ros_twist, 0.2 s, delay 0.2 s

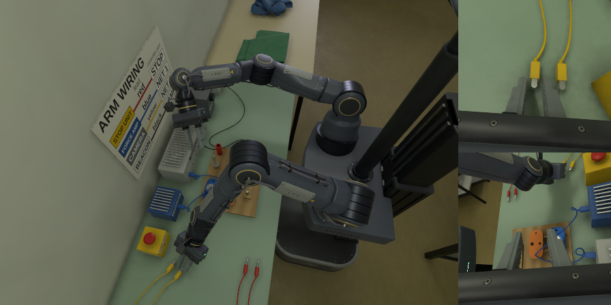R 560 94 279, -31 68 -67, 93 8 -35, 33. L 554 451 26, 28 65 -71, 92 -40 0, 20. Base. Camera 288 509 982, 19 -49 -85, -97 -22 -8

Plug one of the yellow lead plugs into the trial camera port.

right_twist: {linear: {x: 0.000, y: 0.000, z: 0.000}, angular: {x: 0.00, y: 0.00, z: 0.00}}
right_gripper: {position: 0.033}
left_twist: {linear: {x: 0.001, y: 0.004, z: -0.004}, angular: {x: 0.00, y: 0.00, z: 0.00}}
left_gripper: {position: 0.000}
cmd_vel: {linear: {x: 0.000, y: 0.000}, angular: {z: 0.00}}
